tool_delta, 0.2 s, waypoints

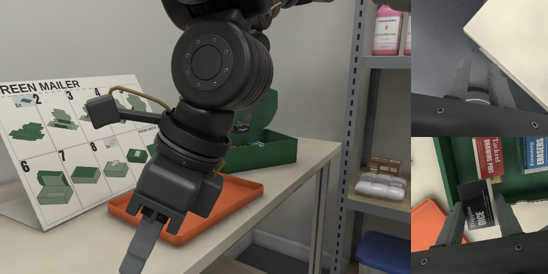R 88 176 871, -12 97 23, 88 0 47, 39. L -71 197 299, -42 91 5, 11 0 99, 24. Base. Camera 308, 0 23 97, 100 1 0

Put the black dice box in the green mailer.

R542521528499500505490 L500500501500500499500 B500500500
